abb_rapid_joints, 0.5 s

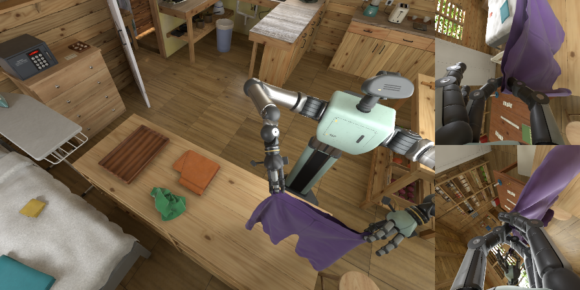R joints 127 62 -104 106 -47 12 -47, 654 -206 550, 63 53 -57, -67 0 -74, 0, tips 0 0 141, 23 -6 142, 0 14 151, -23 -8 141. L joints 112 54 -84 107 -55 3 136, 652 133 553, 63 -53 -57, -67 1 -74, 0, tips 0 8 145, 23 -78 145, 0 -9 148, -23 -78 145. Torso joints 846. Base. Camera 1087 -245 1312, -52 -30 -80, -52 86 2
T_ROB_R: MoveAbsJ [126.8,61.8,-104.2,105.9,-46.5,12.2,-47.3], vmax, fine, tool0;
T_ROB_R: g_MoveTo 0.0;
T_ROB_R: Set_thumb [0.0,0.0,141.4];
T_ROB_R: Set_index [23.0,-6.0,141.7];
T_ROB_R: Set_middle [0.0,13.9,150.7];
T_ROB_R: Set_ring [-23.0,-7.9,141.5];
T_ROB_L: MoveAbsJ [112.3,54.4,-84.1,107.1,-55.2,3.0,136.5], vmax, fine, tool0;
T_ROB_L: g_MoveTo 0.0;
T_ROB_L: Set_thumb [0.0,7.9,145.4];
T_ROB_L: Set_index [23.0,-77.6,144.8];
T_ROB_L: Set_middle [0.0,-8.9,148.2];
T_ROB_L: Set_ring [-23.0,-77.5,145.0];
Set_torso [846.2];
Set_base [0.0,0.0,0.0];

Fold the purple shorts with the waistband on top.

T_ROB_R: MoveAbsJ [126.6,63.1,-104.3,105.1,-46.5,13.0,-49.2], vmax, fine, tool0;
T_ROB_R: Set_thumb [0.0,13.2,133.0];
T_ROB_R: Set_index [23.0,-6.1,141.7];
T_ROB_R: Set_middle [0.0,-11.0,140.1];
T_ROB_R: Set_ring [-23.0,-8.8,140.9];
T_ROB_L: MoveAbsJ [112.0,52.8,-84.0,107.1,-55.0,1.6,137.3], vmax, fine, tool0;
T_ROB_L: Set_thumb [0.0,-15.5,132.0];
T_ROB_L: Set_index [23.0,-78.2,144.8];
T_ROB_L: Set_middle [0.0,28.4,124.6];
T_ROB_L: Set_ring [-23.0,-77.6,145.0];
